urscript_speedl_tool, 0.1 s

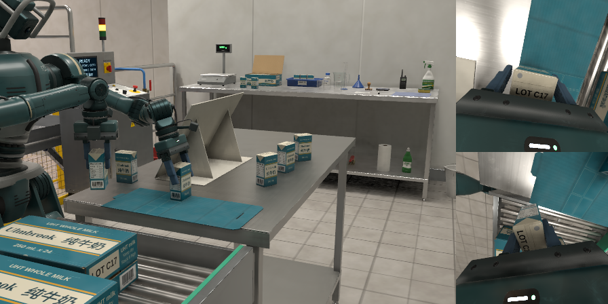R -361 340 1308, 0 100 0, 100 0 8, 40. L -137 403 1399, 31 94 -15, -42 0 -91, 78. Base. Camera 471, 0 23 97, 100 0 0

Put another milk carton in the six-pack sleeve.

speedl(in_tool([0.000, 0.000, 0.000, 0.00, 0.00, 0.00]), a=5) # right
rq_move(172) # right
speedl(in_tool([-0.005, 0.000, -0.119, 0.00, 0.00, 0.00]), a=5) # left
rq_move(74) # left
set_base([0.000, 0.000, 0.00])
